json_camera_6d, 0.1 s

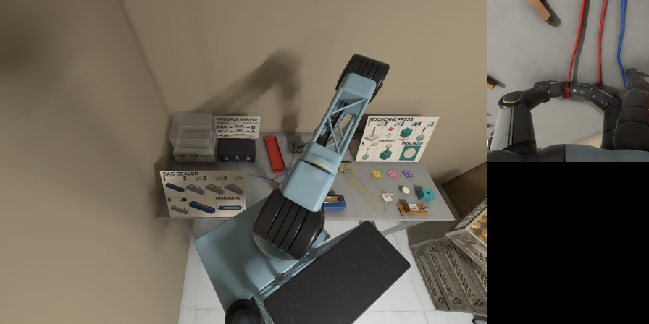R 431 -21 1302, 2 45 89, -71 -63 33, 8, tips 0 -17 157, 30 107 170, 0 14 159, -30 101 174. Base. Head -32 57. Camera 1094, 0 -54 -84
{"arm": {"position": [0.431, -0.021, 1.302], "rotation": [-0.707, 0.640, -0.301, -0.706, -0.625, 0.332], "gripper": 0.008, "thumb": [0.000, -0.017, 0.157], "index": [0.030, 0.107, 0.170], "middle": [0.000, 0.014, 0.159], "ring": [-0.030, 0.101, 0.174]}, "base": [0.000, 0.000, 0.000], "head": [-0.551, 1.000]}

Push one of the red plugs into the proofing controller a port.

{"arm": {"position": [0.432, -0.026, 1.293], "rotation": [-0.706, 0.642, -0.300, -0.708, -0.619, 0.341], "gripper": 0.000, "thumb": [0.000, -0.015, 0.156], "index": [0.030, 0.101, 0.174], "middle": [0.000, 0.009, 0.157], "ring": [-0.030, 0.098, 0.175]}, "base": [0.000, 0.000, 0.000], "head": [-0.551, 1.000]}
